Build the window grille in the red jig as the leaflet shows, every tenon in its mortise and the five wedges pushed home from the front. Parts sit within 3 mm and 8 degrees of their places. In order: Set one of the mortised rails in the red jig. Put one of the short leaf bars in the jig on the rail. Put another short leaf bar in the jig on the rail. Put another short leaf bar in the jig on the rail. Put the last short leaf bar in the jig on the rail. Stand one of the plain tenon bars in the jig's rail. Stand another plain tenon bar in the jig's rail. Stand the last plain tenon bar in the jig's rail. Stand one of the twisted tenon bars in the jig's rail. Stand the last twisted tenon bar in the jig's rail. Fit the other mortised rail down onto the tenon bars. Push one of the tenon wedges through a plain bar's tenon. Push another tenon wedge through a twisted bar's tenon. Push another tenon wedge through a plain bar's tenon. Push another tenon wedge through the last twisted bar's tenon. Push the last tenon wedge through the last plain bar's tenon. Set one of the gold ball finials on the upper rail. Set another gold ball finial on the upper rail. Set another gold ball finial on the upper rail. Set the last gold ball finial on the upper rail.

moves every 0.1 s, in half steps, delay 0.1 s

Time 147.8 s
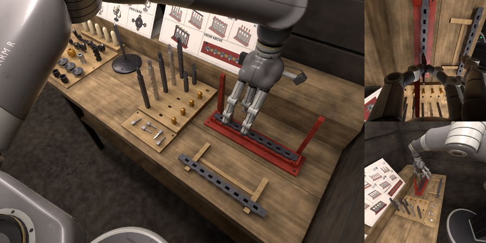C552 R546627362496600494437493422000t500487675i530595676m500510678r470594676e455532346

R497510500
R500510500
R500510500
R502508499
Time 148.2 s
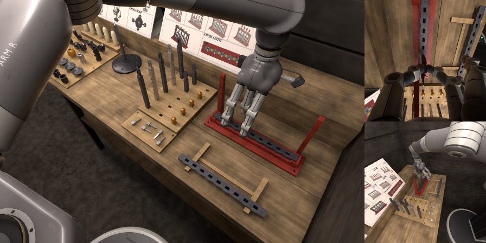C552 R545630362496600494437493422000t500487675i530595676m500510678r470594676e455533346

R502508499
R501508502
R500510500498500501500
R500508500
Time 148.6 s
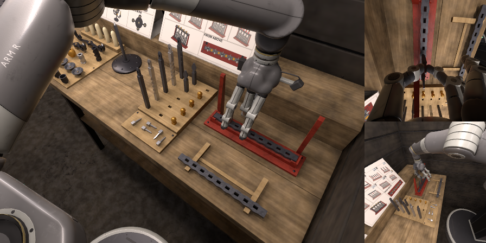C552 R545632362495600494437493422000t500487675i530595676m500510678r470594676e456534347

R500508500
R500508500
R500510500
R501510502
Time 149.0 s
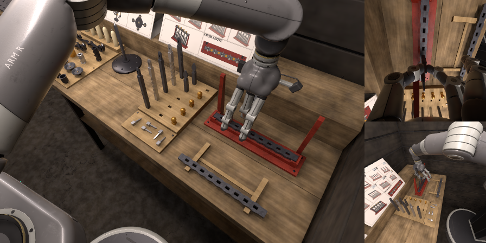C552 R545634362495600494437492422000t500487675i530595676m500510678r470594676e456536347

R500506500
R499498498
hold
hold
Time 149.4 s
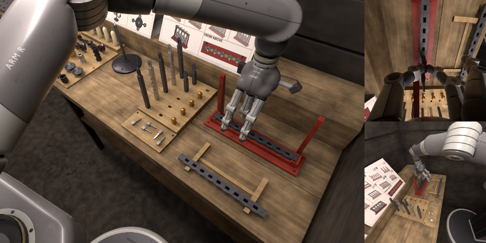C552 R545635362495600494437492422000t500487675i530595676m500510678r470594676e457536347

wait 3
Rt500516493m500474487
R500498500t500505498m500492497
R501496502t500499500m500501500
R501494502t500498500m500502500
R500484500t500497499m500503499
R500470500t500496499i500502499m500504499r500502499
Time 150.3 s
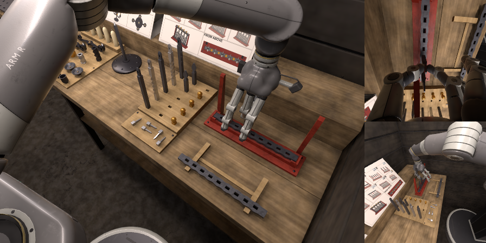C552 R546634362495600494437492422004t500486676i530595676m500512679r470594676e457536347

R498448501t500493500i500515492m500506500r500515492
R498428501t500495501i500517491r500520489
R496410505i500516490
R488406514i500515489r500515490
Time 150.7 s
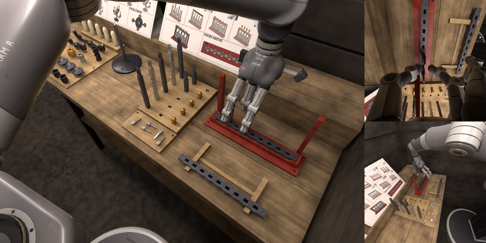C552 R545623362495600494437492422014t500480675i530606671m500517678r470606671e455530345

R468424534i500513490r500512491
R449450555i500511492r500510492
R435476570
R430490576
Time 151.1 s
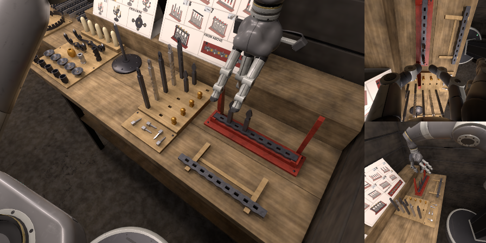C552 R539607369495600494437492422016t500479676i530622659m500519678r470622659e449523344

R430498576
R433500577
R433504574
R434510571503500500500
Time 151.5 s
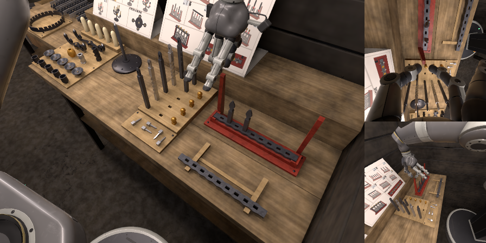C552 R525605384495600493437492422016t500479676i530625657m500519678r470624657e439524347

R434518571
R433526574
R435536573e469538522
R440544569
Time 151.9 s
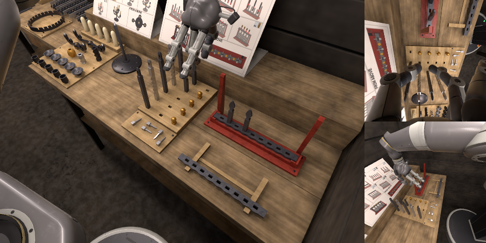C552 R509609402495600494437493423016t500479676i530625657m500519678r470624657e431528350

R451556555
R466566538
R483560521
R493544508
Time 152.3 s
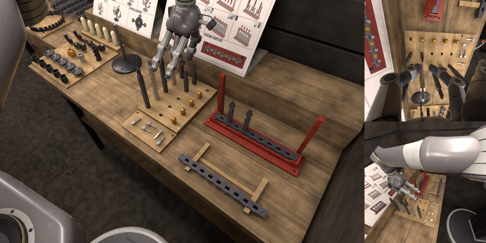C552 R498619413495600494437492423016t500479676i530625657m500519678r470624657e427538355

R498526501
R500514500
R502506499
hold
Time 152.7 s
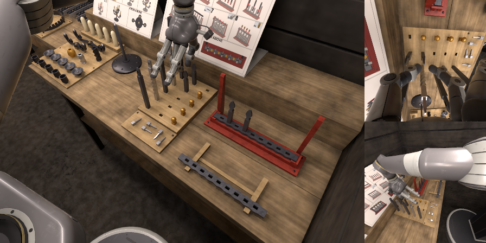C552 R497628415495600494437493422016t500479676i530625657m500519678r470624657e427541356

R500500500
hold
R500502500
R501510502
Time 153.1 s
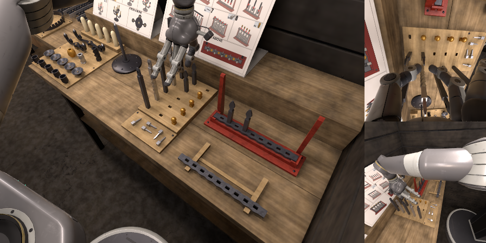C552 R497628415495600495437493422016t500479676i530625657m500519678r470624657e427541356

R501520502
R501528502
R500530500
R499526498
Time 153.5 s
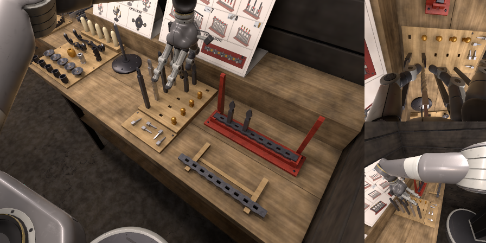C552 R497633416495600495437493422016t500479676i530625657m500519678r470624657e427543356

R500518497t500504500m500496500
R500510500t500505500m500495500
R500504500m500495500
R500502500t500505500m500495500
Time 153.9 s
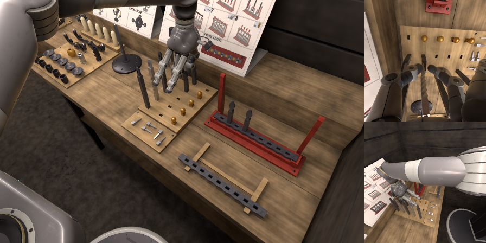C552 R497637415495600495437493422010t500482676i530625657m500515678r470624657e427545357

Rt500505500m500495500
Rt500505500m500495500
R500500500t500501500m500499500
Rt500508496i500498502m500486493r500497502
Rt500517491i500495505m500472485r500494505
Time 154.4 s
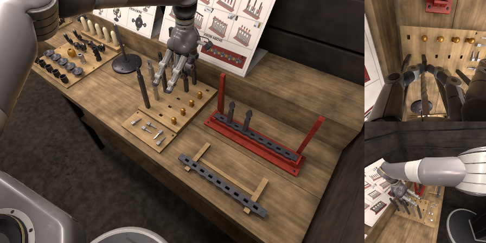C552 R497637415495600495437493422003t500486676i530625657m500512679r470624657e427545357

R500498500t500523487i500491508m500464478r500493506
R500482500t500522488i500491507r500492506
R502464499i500492506r500492506
R502444499t500522489i500492506r500492506
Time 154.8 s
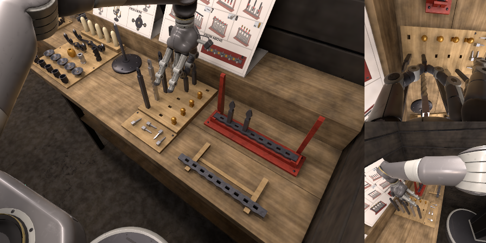C552 R497635415495600495437493422000t500488675i530616665m500510677r470616664e427545357

R500432497i500492505r500492505
R502432486i500492505r500492505
R503442468i500495503r500492505
R502462438i500494503r500492505e468456484
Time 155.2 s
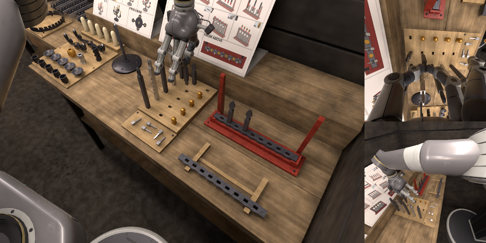C552 R497621413495600495437493422000t500488675i530606671m500510677r470606670e426537355

R503482409i500494503r500492504
R500496394
R501500390i500495502
R511500393498500501500i500495502r500497501
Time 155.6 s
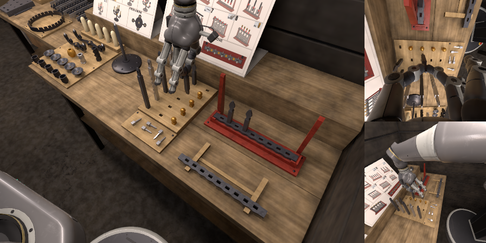C552 R498618393495600496437494422000t500488675i530600674m500510677r470598675e418526350

R522500397
R540500404i500497501
R556500409
R572502417
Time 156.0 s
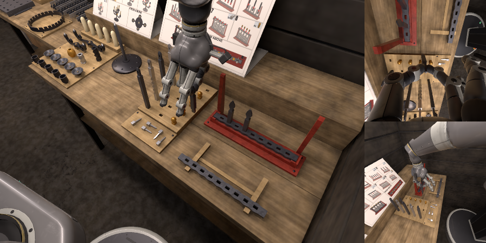C552 R503618374495600496437493422000t500488675i530596675m500510677r470596676e418518346

R580502423
R584502428
R585504430
R585506430
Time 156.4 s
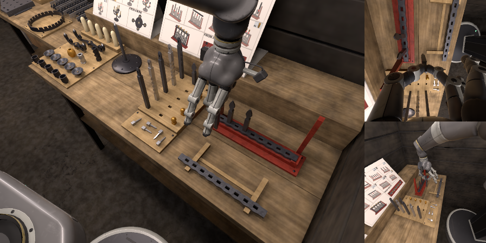C552 R522619355494600495438493422000t500488675i530595676m500510677r470595676e432516344

R584506433500500500500
R589506455
R593510484
R587512521
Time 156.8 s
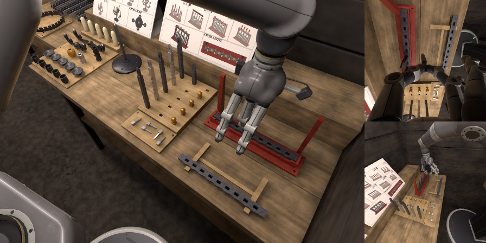C552 R542620343494600495438492422000t500488675i530595676m500510677r470595676e450519342

R575514545
R554518544
R533520530
R514516515
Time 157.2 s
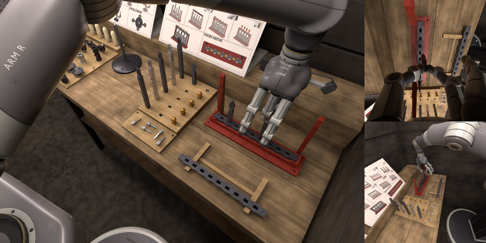C552 R556624351493600494438491422000t500488675i530595676m500510677r470595676e465530341

R502512506
hold
hold
hold
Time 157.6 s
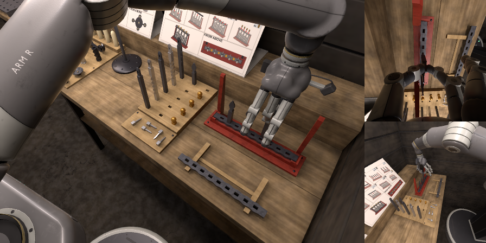C552 R557626352494600495438492422000t500488675i530595676m500510677r470595676e467533341

hold
R498500501
R497504500
R496508498
R497510500500502500500
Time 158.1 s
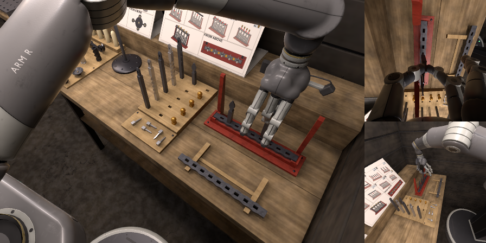C552 R557627352494600495438493422000t500488675i530595676m500510677r470595676e466533341

R498508501
R499508498
R499508498
R499508498
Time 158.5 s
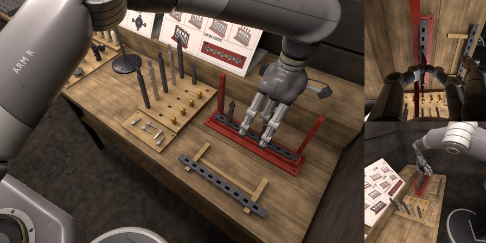C552 R556629352494600495437492423000t500488675i530595676m500510677r470595676e466534342

R500508500
R500508500
R501508502498500501500
R500510503
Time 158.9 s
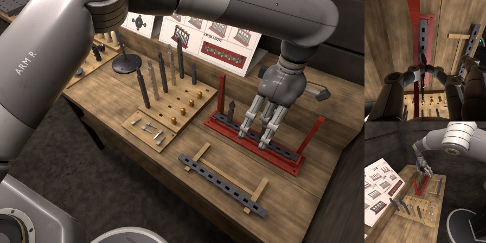C552 R556631352494600495437492423000t500488675i530595676m500510677r470595676e466535342

R500510503
R498510501499500498500
R500510500
R498508501498500501500
